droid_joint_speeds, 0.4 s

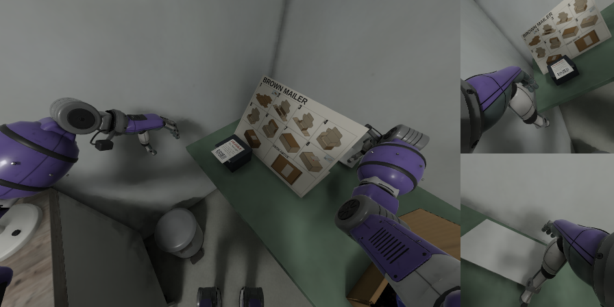R joints 52 16 39 68 -4 -65 12, 548 -533 874, 17 14 -97, 63 -78 0, 96, tips 15 -32 110, 21 124 111, 4 127 112, -12 124 110. L joints 45 57 -23 111 75 -61 -15, 485 218 996, 12 -12 -99, -70 70 -17, 73, tips 15 -3 124, 21 -91 125, 4 -91 125, -12 -91 122. Torso joints 485. Base. Head 0 51. Camera 134 0 1370, 63 0 -77, 0 -100 0

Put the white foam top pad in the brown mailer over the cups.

[0.00, 0.01, -0.01, -0.28, -0.01, 0.27, 0.03, 0.00, 0.000, 0.003, 0.001, 0.000, -0.003, 0.004, 0.000, -0.005, 0.005, 0.000, 0.000, 0.000, 0.00, 0.00, 0.00, 0.00, 0.00, 0.00, 0.00, 0.24, 0.000, 0.000, 0.000, 0.000, 0.000, 0.000, 0.000, 0.000, 0.000, 0.000, 0.000, 0.000, 0.000, 0.000, 0.000, 0.000, 0.00, 0.00]
